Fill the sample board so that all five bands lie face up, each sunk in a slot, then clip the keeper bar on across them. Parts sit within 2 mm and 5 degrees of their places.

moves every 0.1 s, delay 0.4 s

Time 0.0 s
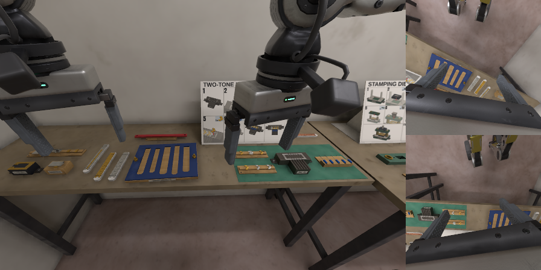C537 R526551300500600500405500467110e596487282 L447547300500600500406500467110e393517259

hold
B500500496
B500500485
B500500471
R501500500 B500500457
L501500501 B500500445
B500500436
R501500500 L501500500 B500500430
B500500426
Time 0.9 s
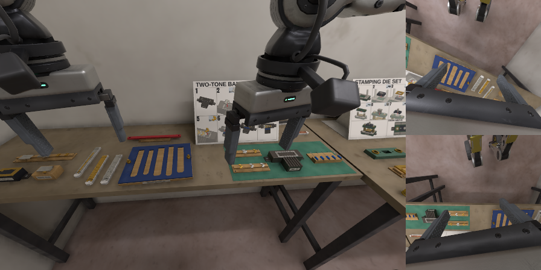C537 R526551300500600500405500467110e596487282 L447547301500600500406500467110e393518259

B500500426
B500500430
B500500437
B500500446
B500500458
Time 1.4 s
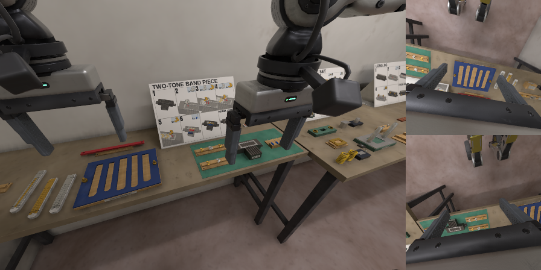C537 R527551300500600500405500467110e596487282 L447547301500600500406500467110e394517259

B500500472
R499500500 L499500500 B500500486
B504500496
R499500500 L499500499 B514500500
B528500500
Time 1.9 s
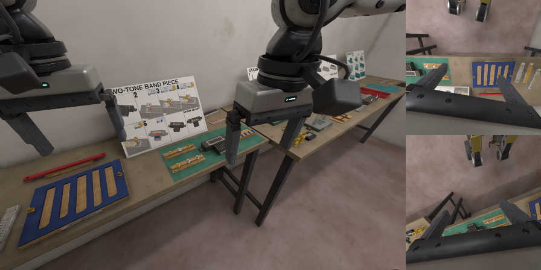C537 R526551300500600500405500467110e596487282 L447547301500600500406500467110e393517259

B541500500
B551500499
B558500499
B562500499
B564500499
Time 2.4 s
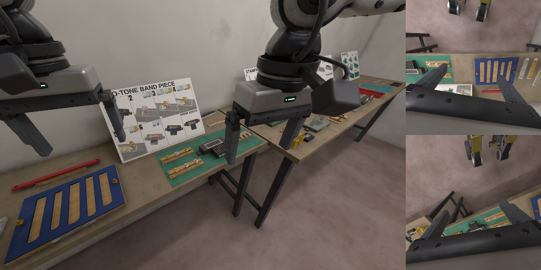C536 R526551300500600500405500467110e596487283 L447547300500600500406500467110e393518259

B562500499
B557500499
B549500499
B540500499
B528500499
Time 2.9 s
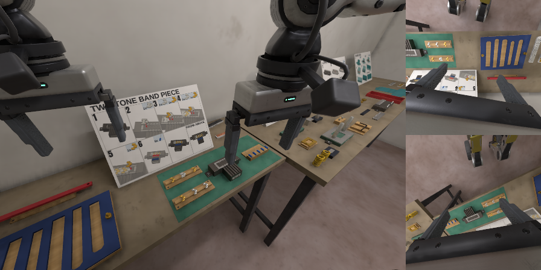C537 R526551300500600500405500467110e596487282 L447547300500600500406500467110e393517259

B515500500
B504500503
B499500512
B499500525
B500500539
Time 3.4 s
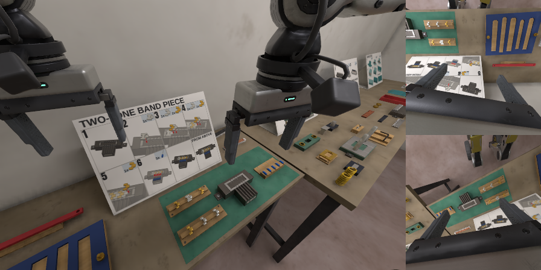C537 R526551300500600500405500467110e596487282 L447547300500600500406500467110e394517258

R498500501 L498500501 B501500550
B501500560
L499500499 B500500567
B500500573
B500500576
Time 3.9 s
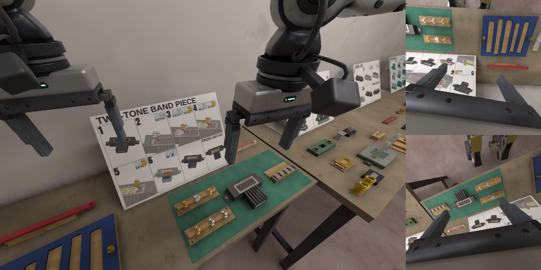C537 R526551300500600500405500467110e596487282 L446547300500600500406500467110e393517259

B500500576
B500500574
B500500569
B500500562
B500500553
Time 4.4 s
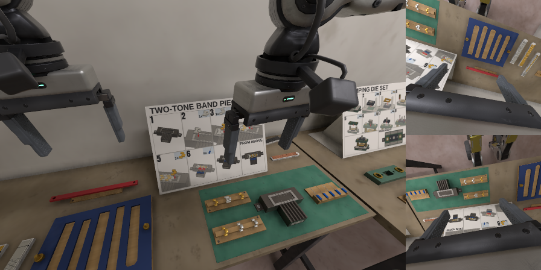C537 R526551300500600500405500467110e596487282 L446547300500600500406500467110e393518258

B500500543
B500500530
L501500501 B500500517
R501500500
hold
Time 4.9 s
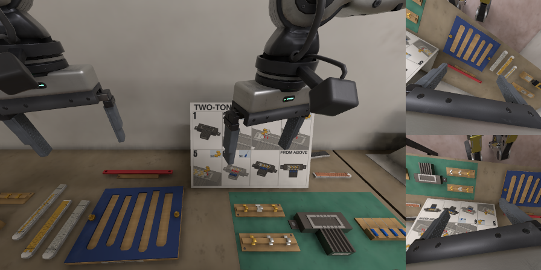C537 R526551300500600500405500467110e596487283 L446547300500600500406500467110e393518259

hold
L500500500
hold
hold
R513501500500505500460 L492505502500491500460e495494492
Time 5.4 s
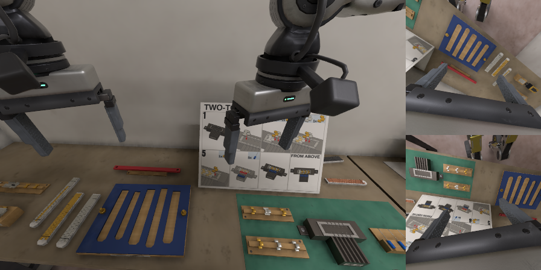C537 R526551300500600500405500467110e596487283 L447547300500600500406500467110e393518259

R527502500500511500460 L483510504500480500460e491488483
R541503499500516500460 L475515504500470500460e487491480
R550504499500519500460 L470518505500464500468e486500481
R553506500500521499468 L466521506500460500500
R550507501500521499500 L467521506500461500500
R534504501500515499500 L477514505500474500500
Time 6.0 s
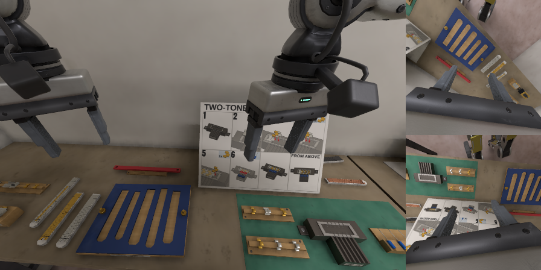C537 R536552300499600500402499481068e606494278 L440551302500600500417500444059e390514253

R517502501500508499500 L489507503500487500500
R510501501500504498500 L494504502500493500500
R509501500500503499500 L495504501500494500500
R508501500500503500500 L495503501500494501500
R508501500500504500500 L495503501500494501500
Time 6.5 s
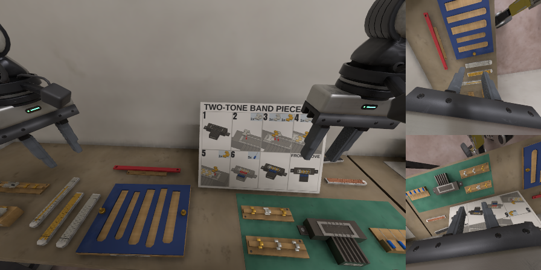C537 R557554300499600500401499510036e620522274 L427559304500600500459500409038e385518247

R506501501500503499500e501504499 L494503502500494500500
R504500501500501498500e502484489 L494504502500494500500
R506500501500502498500e503472477 L495504501500494500500
R511502499500505500500e505475468 L495504501500494500500
R512501499500505502500e504484471 L495503501500494500500
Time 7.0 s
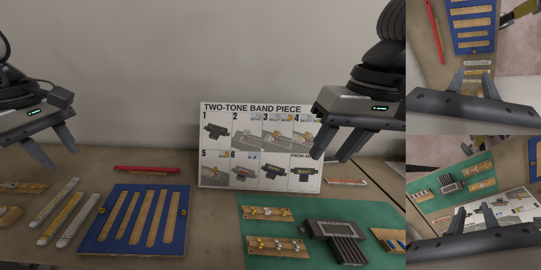C537 R561555300500600500401500516036e621530274 L424561305500600499470499405038e384519246

R509501500500504501500e502491481 L495503501500494500500
R508502500500504500500e501494486 L494505502500494500500
R521502501500510500500e500485468 L486509504501484500500
R539504501500518500500e498479449 L475516506501469500500
R550506498500523500500e495484444 L466520507500461500500
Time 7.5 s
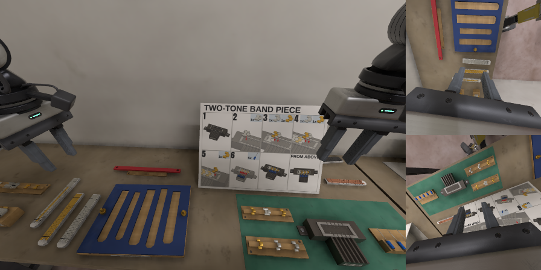C536 R565555301500600500403500523036e623519262 L421563306500600499481499402038e383520246

R552508497500524500500e493489451 L464522508500459500500
R553510497500525499500 L464522508500459500500
R552510497500526499500e494498470 L465521508500459500500
R551511497500526499500e496502478 L465521508500459501500
R551513498500527499500e496501485 L465522508500459501500
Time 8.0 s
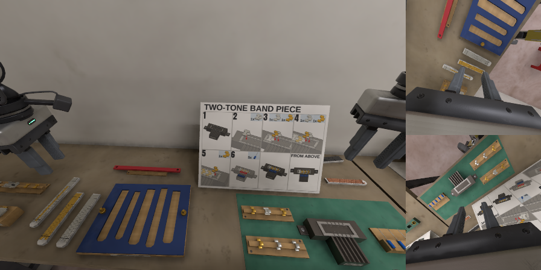C537 R585558300499600500415499552036e622511239 L407572309500600500535500406038e381523242

R549516503500527499500 L465522508500460500500
R547520509500526499500 L466521509501461500500
R543526517500523499500 L472518507500467501500
R537531523500521500500e507501526 L480514505500475501500
R529535528499518500500 L488508503500486500500
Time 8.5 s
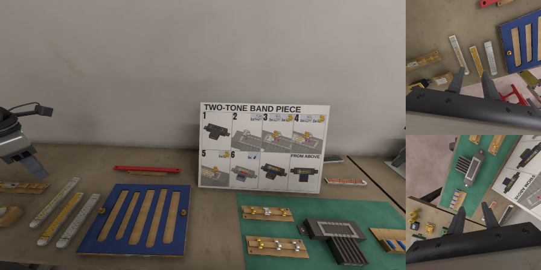C536 R613564300499600500450499587036e620511228 L388583313501600500590499457038e380528242

R521537533500516499500 L495504501501495500500
R515538536500513499500
R512539537500511499500
R509539537500510499500 L500499500
R506538537501510500500
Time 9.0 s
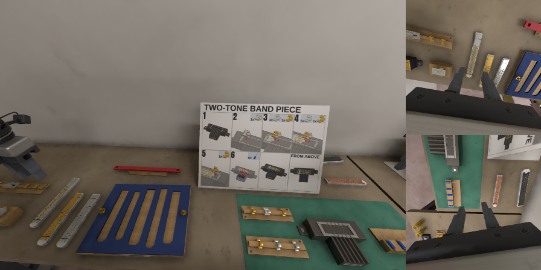C537 R631581312499600500485500599036e623514241 L379590315501600500600499494038e380531243

R502534530501507500500
R499528521500504500500
R498517512500502499500
hold
R499501502
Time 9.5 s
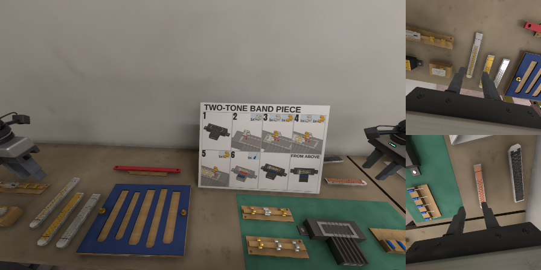C537 R636601330500600500504500600036e625525261 L379590315500600500600500494038e380531243

R499500501
hold
R499507501
R497516502500501501500
R496524502
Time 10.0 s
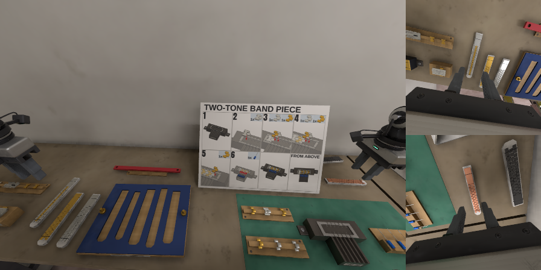C537 R636605333501600500505500600036e624528265 L379590315500600500600500494038e380531243

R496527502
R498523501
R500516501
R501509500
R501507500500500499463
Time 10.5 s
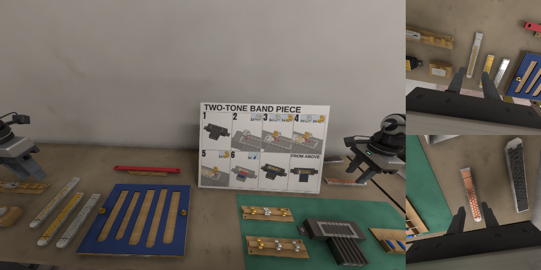C537 R635614334500600500506500600036e624531268 L379590315500600500600500494038e380531243

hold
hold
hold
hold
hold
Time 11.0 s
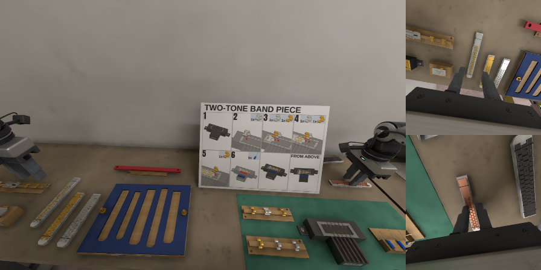C536 R635617334500600500507500600000e624532270 L379590315500600501600500494038e380531243

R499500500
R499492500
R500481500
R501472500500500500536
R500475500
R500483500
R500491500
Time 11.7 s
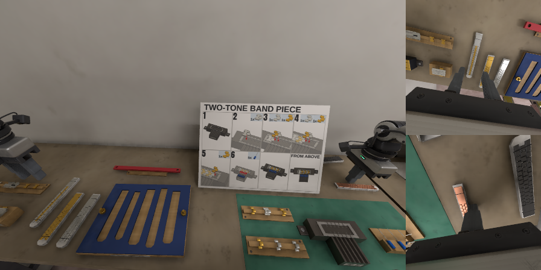C537 R635615334500600500506500600000e624531268 L379590315500600500600500494038e380531243

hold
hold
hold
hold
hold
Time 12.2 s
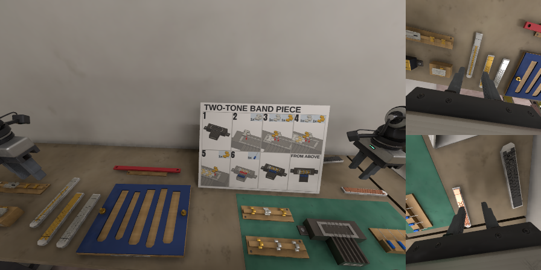C536 R635605334500600500506500600036e624529266 L379590315500600500600500494038e380531243

R505502492500501500500
R510504483
R513510477501502500500e502492485
R513517476
R508523484500501501500
R504524493
R501521499
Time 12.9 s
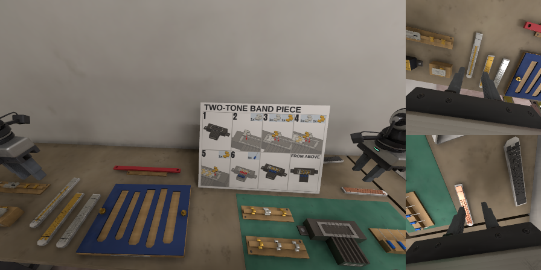C536 R638607329500600500507500600036e625526262 L379590315500600500600500494038e380531243

R500514500
R500507500
R500502500
hold
R500499500500500500464
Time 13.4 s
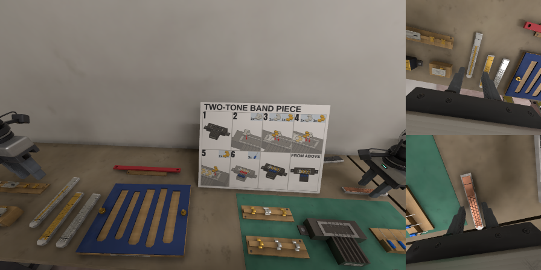C537 R641617324499600500509500600036e625527263 L379589315500600500600500494038e380531243

hold
R500500500
hold
hold
hold
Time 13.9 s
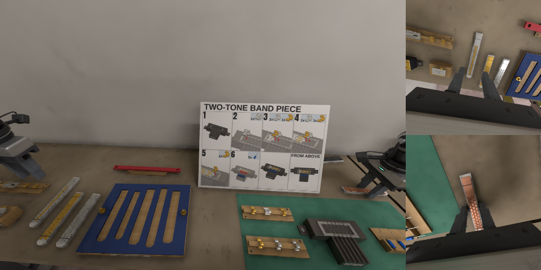C537 R641618324499600500509500600019e625527263 L379589315500600500600500494038e380531243

R499487500
R497472499500501500500
R490461493500503500500
R480459487500505500500
R470464482500507500500e498478472
R463472479500508500500e497481473
R457479480500510500500
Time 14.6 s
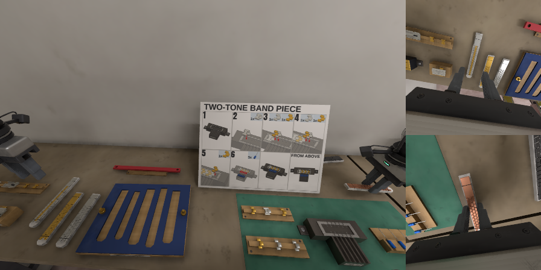C537 R639608322500600500511500599019e625523258 L379589315500600500600500494038e380531243

R452484482499511501500
R449487486499511501500
R447491491499512501500
R446495495500513501500
R445498498500513501500
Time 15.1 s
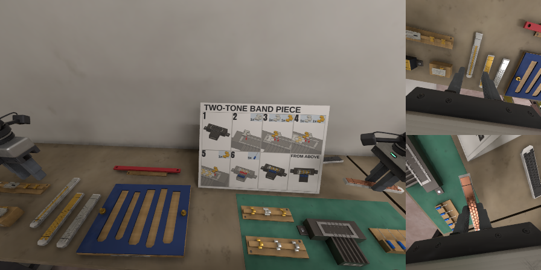C536 R619594312501600501527499596019e623512245 L379590315500600500600500494038e380531243

R445500501500513501500e504512522
R446501502500513500500e505520529
R446500502500513500500
R446500501500513501500
R447501500500514501500
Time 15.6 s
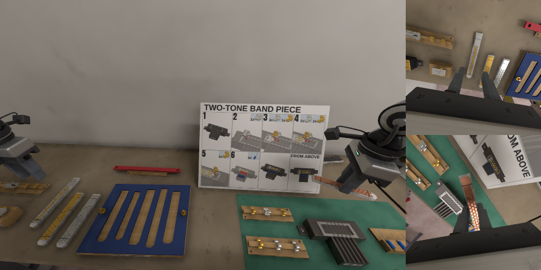C536 R590591310500600500548500588019e623512250 L379590315500600500600500494038e380531243

R447502499500514500500
R447501498500513500500
R446501497500513500500
R445502497500514500500e459560555
R444503497500513501500e453541551
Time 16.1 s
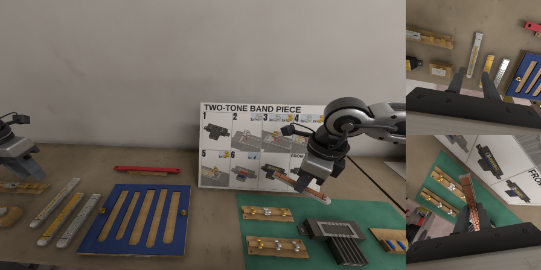C536 R561592310500600500568500573019e622532272 L379590315500600500600500494038e380531243

R445504497500513501500e451521546
R446505497500513500500e451507542
R447505497500513500500e451498537
R447505497500512501500e451492533
R446505496500512501500e450488529
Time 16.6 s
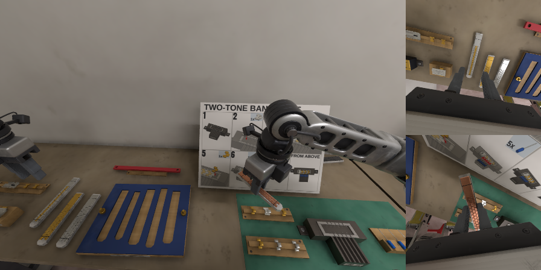C537 R532593308500600500584500555019e601557300 L379590315500600500600500494038e380531243

R445505496500511501500e447487524
R446505497501511501500e446489518
R446506498501511501500e446497511
R446507499501510501500
R446509498501509501500
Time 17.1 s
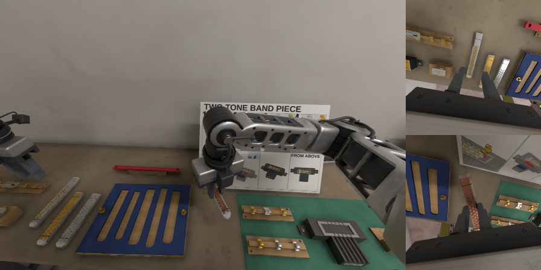C537 R503596306500600500594499535019e573553317 L379590315500600500600500494038e380531243

R446509497501509501500
R446508496501510501500
R447508497501510501500
R447509498501509501500
R451512499501508501500
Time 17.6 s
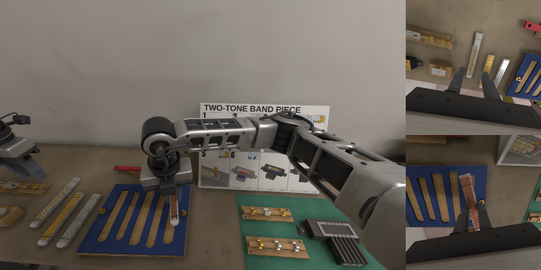C537 R474600305501600502599499517019e543554319 L379590315500600500600500494038e380531243

R459515499501507501500
R474519500501505502500
R487520500500503501500
R496513500
hold
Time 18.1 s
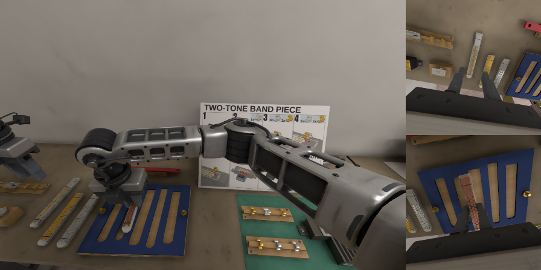C537 R448606303501600504600499501019e518555311 L379590315500600500600500494038e380531243

R500500500
hold
R500501500
R501503500
R501505501
R501506501
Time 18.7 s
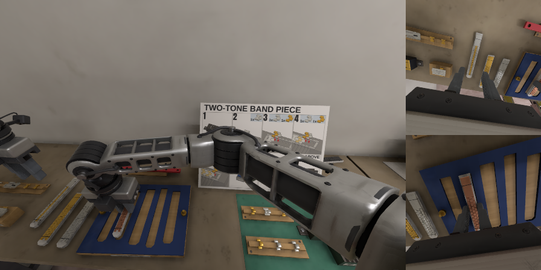C537 R444612303500600505600500498019e516557309 L379590315500600500600500494038e380531243

R501506500
R500505498
R500503497499500500500
R500503498497500500500
R500504500496500501500
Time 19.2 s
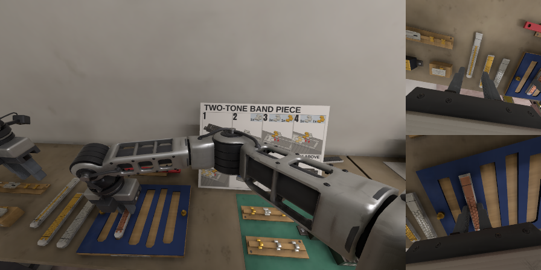C537 R445614303500600504600500498019e516558309 L379590315500600500600500494038e380531243

hold
R500503500499500500500
hold
hold
R500500500
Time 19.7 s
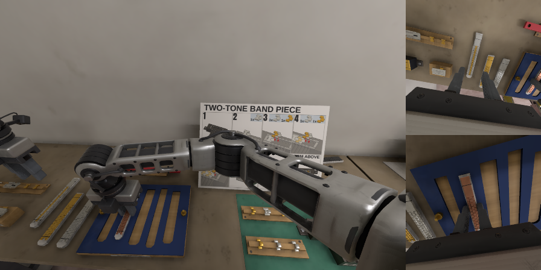C536 R444615303500600500600500498019e516560309 L379590315500600500600500494038e380531243

hold
hold
hold
R500500500500500500514
R500500500500500500512
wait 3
R500491500
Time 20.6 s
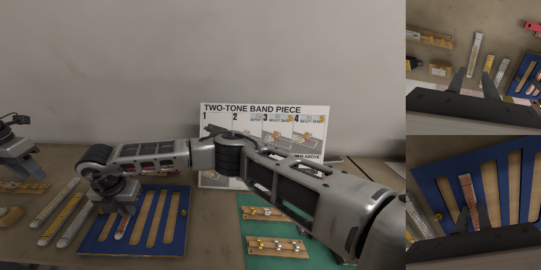C537 R444615303500600500600500498033e516560309 L379590315500600500600500494038e380531243

R502479500
R513470501500502500500
R526466502500503500500
R540473504500505500500
R549485504500506500500
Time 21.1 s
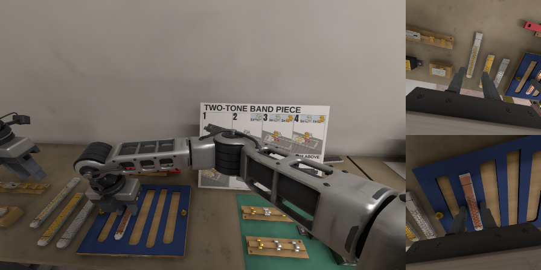C537 R445611303500600500600500498031e517558310 L379590315500600500600500494038e380531243

R553494504500506499500
R552496503499506499500
R553495503499507499500
R555495504500507499500e554492505
R556495504500507499500e557487501
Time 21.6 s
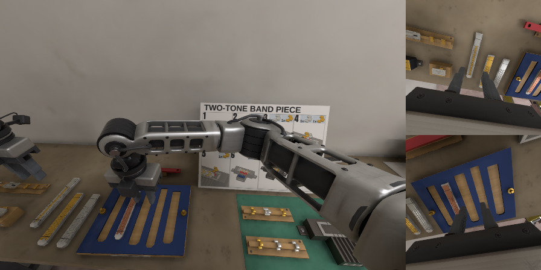C537 R466600305499600501599501489031e536555318 L379590315500600500600500494038e380531243

R555495504499507499500e557490496
R555497503499507499500
R555499503499507500500
R554498502500508500500
R554498502500509499500
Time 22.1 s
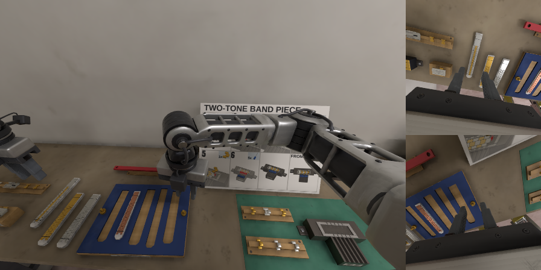C536 R494597307499600500597501477031e565552319 L379590315500600500600500494038e380531243

R554498502499509499500
R555499502499509499540
R556498501500510500540
R556498499500510500540
R556498499500510499500
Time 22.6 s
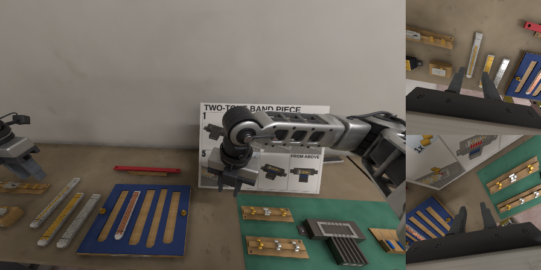C537 R524595309499600500593501462031e596548307 L379590315500600500600500494038e380531243

R556499500500510499500
R554499500500510500500
R553499500500511500500
R555499501500512499500e513483449
R557499502500512499500
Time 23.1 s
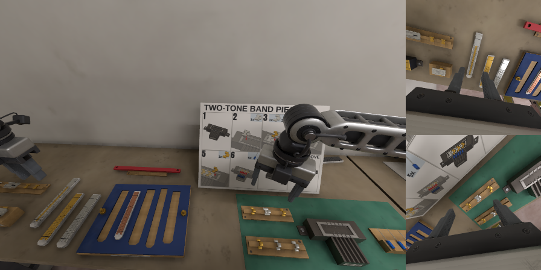C537 R554595309500600500584500446086e620538279 L379590315500600500600500494038e380531243

R556499501500512500500
R554500499499513500500
R553501501500514499500
R554503502500515499500
R554504505500515500500
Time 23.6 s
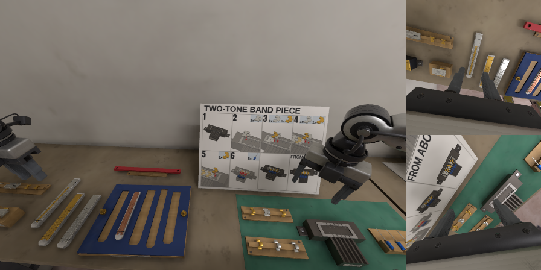C536 R583595309499600500571501429086e626529252 L379591315500600500600500494038e380531243

R552504509500515500500e499501496
R550504517500516499500e501506507
R546504525500517499500e502508519
R537506536500516499500e501509533
R527510545500514499500
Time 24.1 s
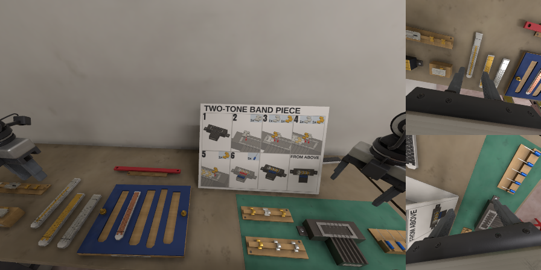C536 R612596312499600500549500413086e626525243 L379590315500600500600500494038e380531243

R515511551500513499500
R507511552501511500500
R502511548501509500500
R500511543500508499500
R499511536500506499500e485512537
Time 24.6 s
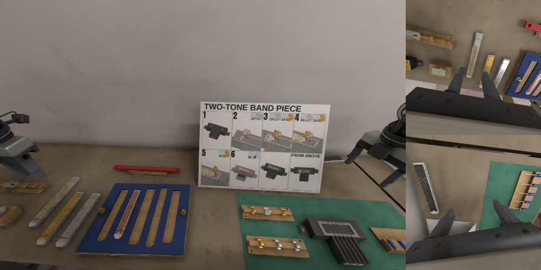C537 R630598331500600500522500403086e626531261 L379589315500600500600500494038e380531243

R498511528
R498507517
hold
R500500502
hold
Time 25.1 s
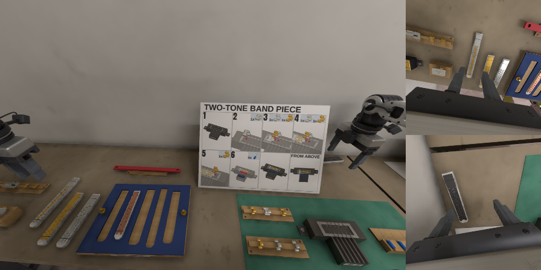C537 R631606352499600500510500401086e618540282 L379590315500600500600500494038e380531243

hold
R500508503500501500500
R501517506
R500523506
R500524505
R500520502
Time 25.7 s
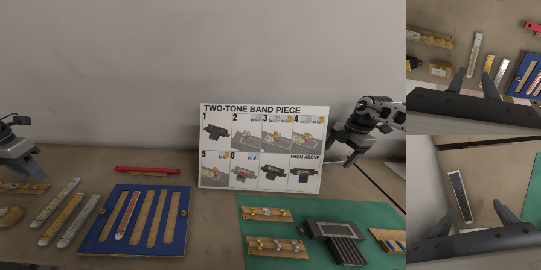C537 R631607354500600500510500401086e617541284 L379591315500600500600500494038e380531243

R500514501
R501507500
hold
hold
R500500500500501500460
